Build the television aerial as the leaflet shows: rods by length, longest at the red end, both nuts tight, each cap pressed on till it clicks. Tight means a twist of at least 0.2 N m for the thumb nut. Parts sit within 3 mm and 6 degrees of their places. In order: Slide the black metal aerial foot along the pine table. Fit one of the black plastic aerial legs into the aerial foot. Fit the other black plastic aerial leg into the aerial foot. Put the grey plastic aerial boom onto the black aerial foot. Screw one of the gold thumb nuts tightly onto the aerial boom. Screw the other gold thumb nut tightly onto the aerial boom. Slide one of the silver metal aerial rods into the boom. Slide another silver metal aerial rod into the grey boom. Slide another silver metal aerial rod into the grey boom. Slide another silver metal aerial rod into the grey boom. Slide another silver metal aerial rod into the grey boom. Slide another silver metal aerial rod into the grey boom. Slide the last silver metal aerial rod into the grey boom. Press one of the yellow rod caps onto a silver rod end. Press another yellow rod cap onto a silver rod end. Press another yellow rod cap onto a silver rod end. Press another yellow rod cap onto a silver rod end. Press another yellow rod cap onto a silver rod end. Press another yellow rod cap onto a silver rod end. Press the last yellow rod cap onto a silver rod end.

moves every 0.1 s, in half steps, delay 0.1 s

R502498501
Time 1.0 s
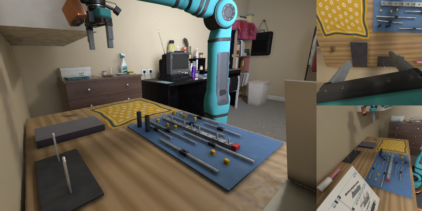C515 R443490424500600500579500438110

B496502500
B487507500
B474513500
B462520500
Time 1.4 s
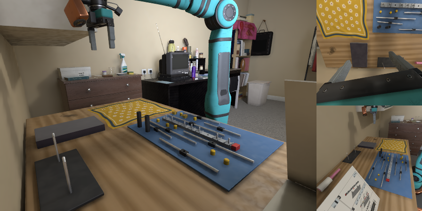C515 R445490426501600500579500438110

B452525500
B445529499
B442530499
R502498499 B442530500
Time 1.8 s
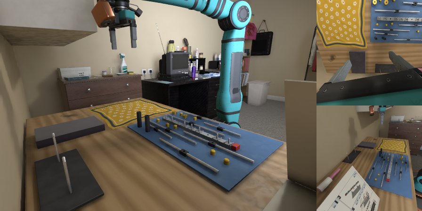C515 R466490435500600500579500438110

B445528500
B452525500
B462519500
B475513500
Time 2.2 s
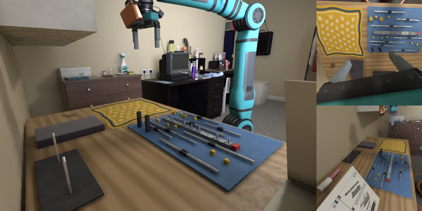C515 R487490445500600500579500438110

B488506500
hold
hold
hold
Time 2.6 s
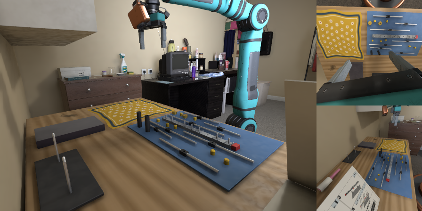C515 R492490447500600500579500438110

hold
hold
hold
R498500492500498500500
R491502482500492500492
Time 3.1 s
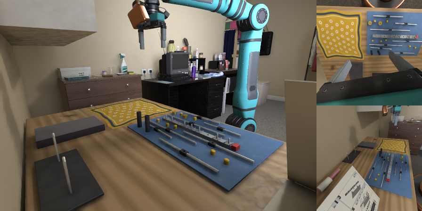C515 R492490447500600500579500438110

R478510458500484500500
R465518439500474500494
R453524419500464500500
R447528411500456500494
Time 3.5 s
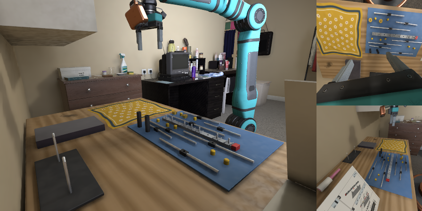C515 R488491441500600500584500445096

R444528407498452501500
R447528411498450501494
R450526414498450501500
R450524416500448500495
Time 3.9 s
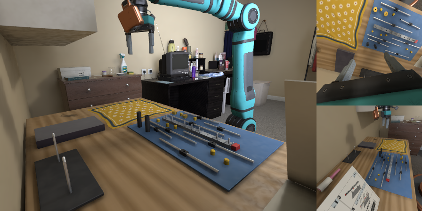C515 R479496428500600500594500467084

R451524418500448500500
R451524420500448500495
R452526422498450501500
R452528424498450501494
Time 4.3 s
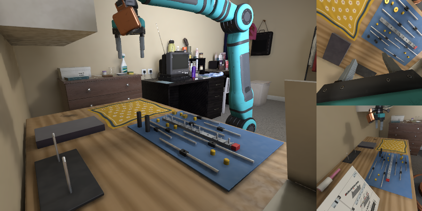C515 R472500416501600501600499493074

R449530425499450502500
R445534426499448502494
R441538429500448500500
R441542429500448500494
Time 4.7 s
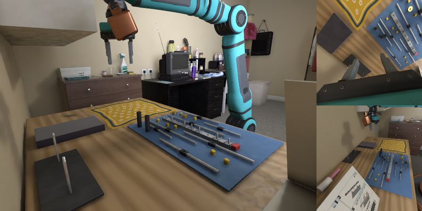C515 R464505404500600500598500520062

R435548429500448500500
R431554428498450501492
R424558425498450501500
R419562423498454501494
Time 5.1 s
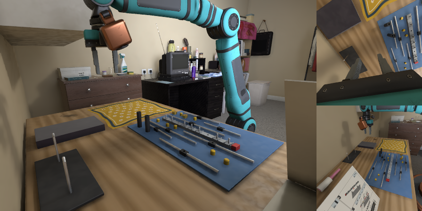C515 R453512394500600500589500545048

R421560422500464500500
R428554426501476502500
R446542440
R463528456
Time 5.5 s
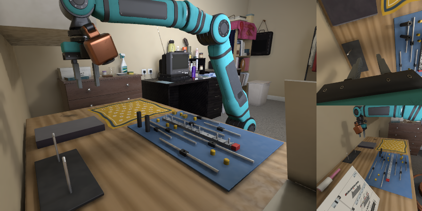C515 R441522382500600500579500561042

R479516477
R491506488500500500503
hold
hold
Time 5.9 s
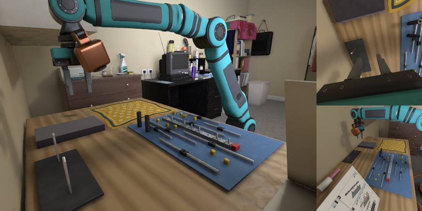C515 R437525378500600500579500562045

R502498499500500500495
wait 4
R504496501
R507494502
R507492502
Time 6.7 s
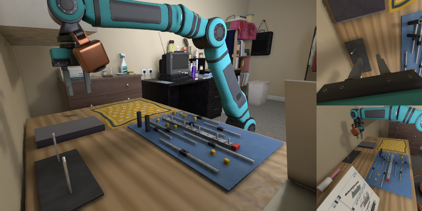C515 R437525378500600500579500562040

hold
hold
hold
R499500496
R493506489500500500503
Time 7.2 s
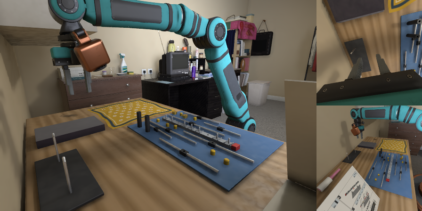C515 R438524378500600500579500562040

R480516479
R466526466500500500497
R454534454
R446542446
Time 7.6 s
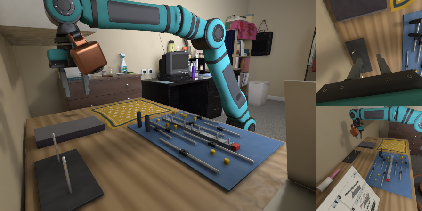C515 R435526376500600500579500562037

R443550443
R443558443
R450570452
R458582462499500502496
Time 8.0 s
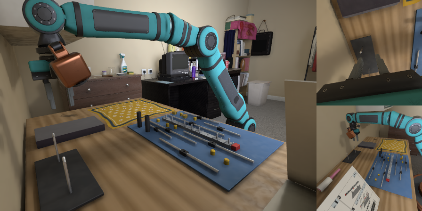C515 R427533368500600500579499562037

R473590476
R486596487
R495600495
R502602499500500500500
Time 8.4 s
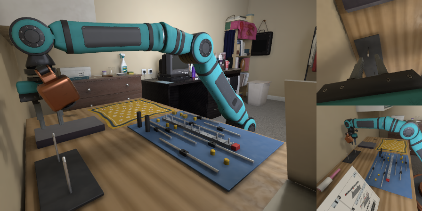C515 R421547363500600500579500562033

R504598501
R504586501500500500503
R504566501
R504546499500500500495
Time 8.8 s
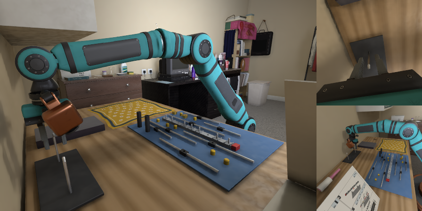C515 R421562363500600500579500562036

R504526499
hold
hold
hold
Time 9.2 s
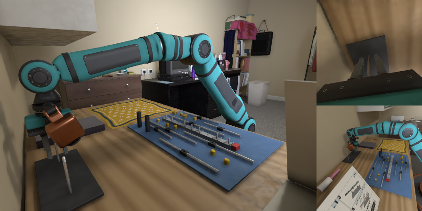C515 R421568363500600500579500562031

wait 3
R500496500500500500469
R498496501
hold
hold
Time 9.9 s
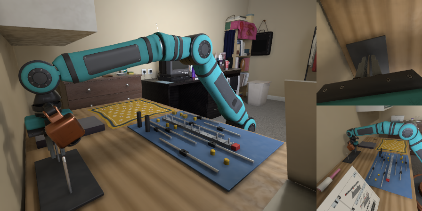C515 R421568363500600500579500562006

hold
R500496500500500500500
hold
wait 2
R500494500
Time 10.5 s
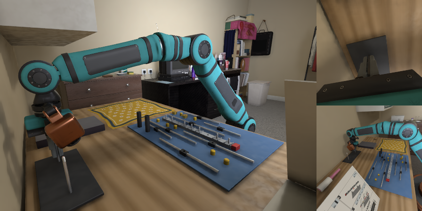C515 R421568363500600500579500562006

R502490501
R500486500
R502482499
R499478498
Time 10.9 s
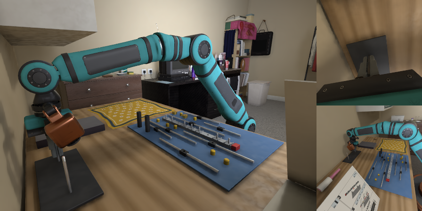C515 R421568363500600500579500562006

R504472499
R504468499
R504468501
R502472501
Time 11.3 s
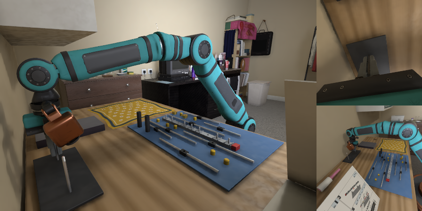C515 R420566362499600501579500562006

hold
hold
hold
hold
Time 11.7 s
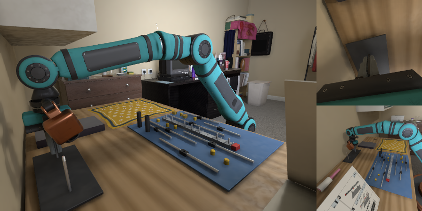C515 R420565362499600501579500562006

hold
hold
hold
R505486503500502500500
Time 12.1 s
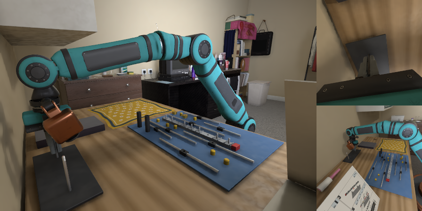C515 R420565363499600500579500562006

R507486504500504500500
R512488507500508500500
R518488512500510500500
R525490516498514499500
R530488519499518498500
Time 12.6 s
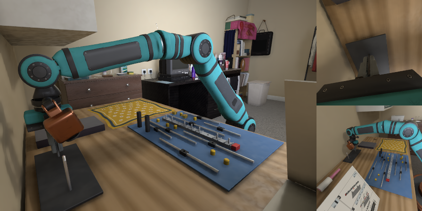C515 R421565363499600501580500559006

R535488522500520500500
R539488523500522500500
R541490522500524500500
R543490521500524500500
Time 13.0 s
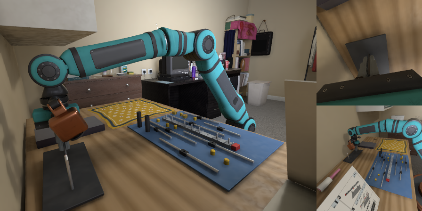C515 R426565366500600500586500552006

R545490519500526500500
R544490517500524500500
R542490516500524500500
R541490514500522500500
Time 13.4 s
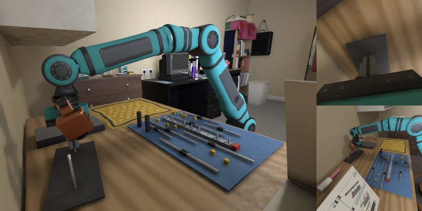C515 R432565369500600500592500540006

R537490513500520500500
R532488512500516500500
R525488508500512500500
R519490507500508500500
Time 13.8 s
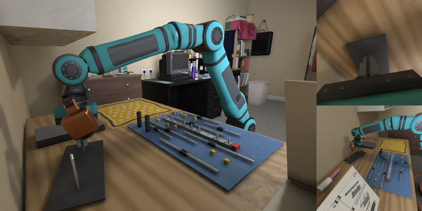C515 R437565371500600500595500530006

R511490503
R509494502
R506500500500502500500
R504506501
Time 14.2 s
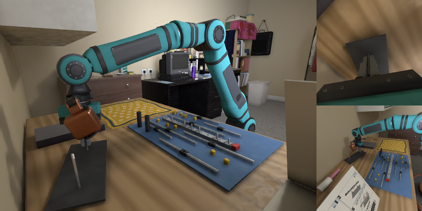C515 R439565372500600500596500527006

R502510501
R502512501
R502512499
hold
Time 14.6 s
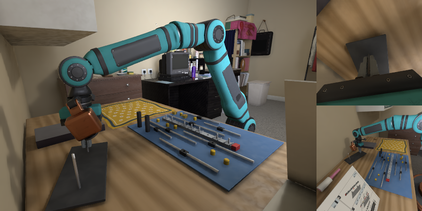C515 R439567372501600498597500526006

R501502498
hold
hold
R501502498
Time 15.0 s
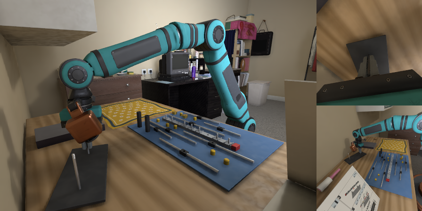C515 R439568372500600499597500526006

R502504499502500501529
hold
R500504500502500499500
hold
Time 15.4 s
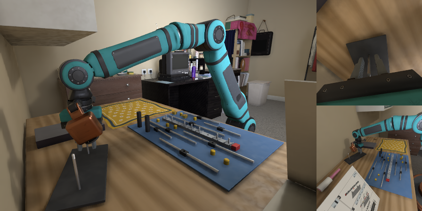C515 R439569372500600500597500526035

R502498501
R502498501
hold
hold
R502486499
